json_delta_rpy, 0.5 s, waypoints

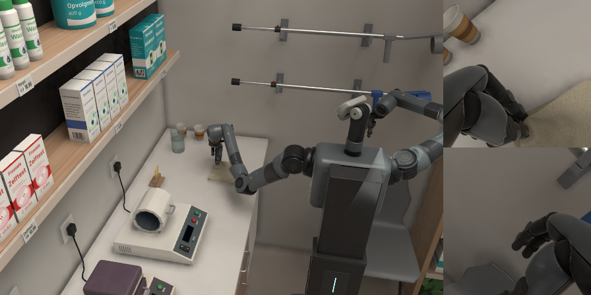R 519 -117 1183, 0 0 -100, 96 26 0, 60, tips 17 8 124, 27 85 124, 6 85 125, -13 40 67. L 433 626 950, -26 -4 -96, -95 -14 27, 0, tips 16 -36 125, 24 -51 125, 6 -52 125, -13 -41 61. Camera -1418 227 2238, 83 17 -54, 20 -98 0

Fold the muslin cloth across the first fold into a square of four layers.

{"right": {"position": {"x": 0.3, "y": -0.5, "z": -0.3}, "grip": 0.63, "thumb": {"thumb_x": 0.1, "thumb_y": 0.2, "thumb_z": 0.0}, "index": {"index_x": -0.2, "index_y": 0.2, "index_z": 0.0}, "middle": {"middle_x": 0.0, "middle_y": -0.7, "middle_z": 0.0}, "ring": {"ring_x": -0.1, "ring_y": 0.2, "ring_z": 0.0}}, "left": {"position": {"x": 4.9, "y": 2.2, "z": -11.7}, "rotation": {"roll": 0.0, "pitch": -0.1, "yaw": -3.7}, "thumb": {"thumb_x": 1.0, "thumb_y": -9.3, "thumb_z": -2.6}, "index": {"index_x": -0.9, "index_y": 4.7, "index_z": -1.6}, "middle": {"middle_x": 0.0, "middle_y": 2.9, "middle_z": -0.8}, "ring": {"ring_x": 0.1, "ring_y": 0.0, "ring_z": -0.1}}}
